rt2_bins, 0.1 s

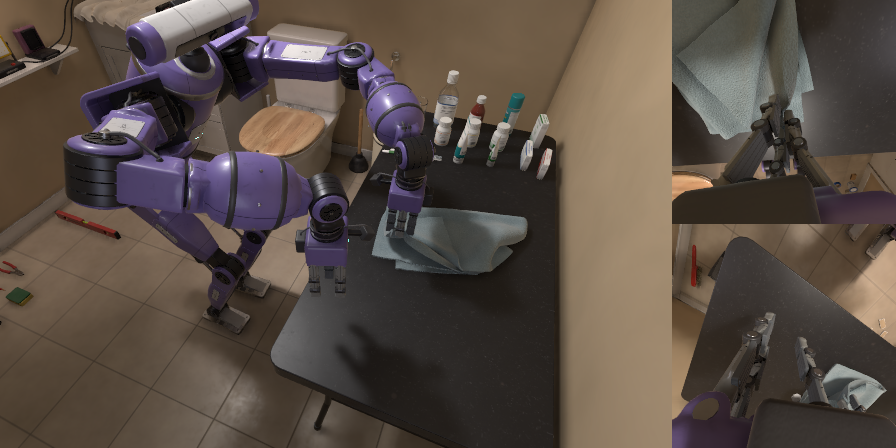R 611 -290 141, 0 0 -100, -34 94 0, 38. L 710 -36 94, 0 1 -100, 14 -99 -1, 1. Camera 811 -735 833, -26 64 -72, 93 38 0

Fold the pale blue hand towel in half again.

0 129 129 128 128 128 128 179 131 134 133 127 128 122 250
